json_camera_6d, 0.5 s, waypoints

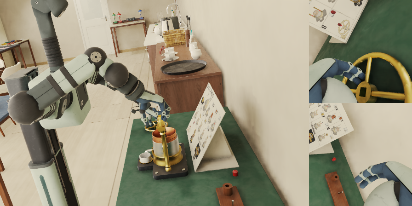R 2 54 945, 16 93 35, 90 -28 34, 46, tips 12 10 104, 20 68 106, 5 69 105, -9 34 55. L 11 136 1790, 15 92 35, -90 -2 44, 47, tips 13 -10 105, 20 -69 105, 6 -69 105, -8 -34 56. Base. Camera 759, -15 -93 -34
{"right": {"position": [0.002, 0.054, 0.945], "rotation": [-0.409, -0.258, 0.875, 0.899, -0.278, 0.338], "gripper": 0.046, "thumb": [0.012, 0.010, 0.104], "index": [0.020, 0.068, 0.106], "middle": [0.005, 0.069, 0.105], "ring": [-0.009, 0.034, 0.055]}, "left": {"position": [0.011, 0.136, 1.790], "rotation": [-0.413, 0.380, -0.828, -0.898, -0.016, 0.440], "gripper": 0.047, "thumb": [0.013, -0.010, 0.105], "index": [0.020, -0.069, 0.105], "middle": [0.006, -0.069, 0.105], "ring": [-0.008, -0.034, 0.056]}, "base": [0.000, 0.000, 0.000]}

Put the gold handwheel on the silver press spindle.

{"right": {"position": [0.002, 0.054, 0.945], "rotation": [-0.409, -0.257, 0.876, 0.899, -0.278, 0.338], "gripper": 0.046, "thumb": [0.012, 0.010, 0.104], "index": [0.020, 0.068, 0.106], "middle": [0.005, 0.069, 0.106], "ring": [-0.008, 0.034, 0.055]}, "left": {"position": [0.011, 0.136, 1.790], "rotation": [-0.413, 0.379, -0.828, -0.898, -0.016, 0.440], "gripper": 0.031, "thumb": [0.013, -0.018, 0.105], "index": [0.020, -0.061, 0.105], "middle": [0.006, -0.060, 0.105], "ring": [-0.008, -0.034, 0.056]}, "base": [0.000, 0.000, 0.000]}
